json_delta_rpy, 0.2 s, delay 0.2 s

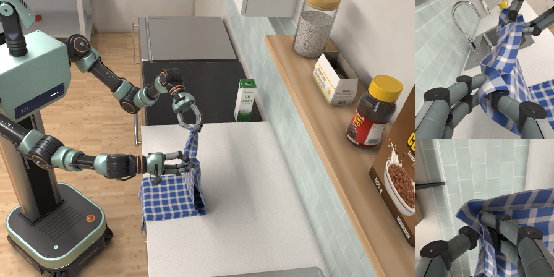R 800 88 1183, 65 75 -8, -5 -6 -100, 0, tips 0 -7 146, 12 4 148, -12 5 147. L 715 233 1190, 85 -40 -35, -53 -64 -55, 0, tips 0 6 146, 12 -6 147, -12 -5 148. Camera 1348 -702 2194, -38 62 -68, 80 59 9

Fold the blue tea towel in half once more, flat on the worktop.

{"right": {"position": {"x": 5.4, "y": 7.6, "z": 9.5}, "rotation": {"roll": 0.2, "pitch": -0.3, "yaw": -0.9}}, "left": {"position": {"x": 14.7, "y": 12.4, "z": 9.6}, "rotation": {"roll": -1.0, "pitch": 0.6, "yaw": 1.1}}}
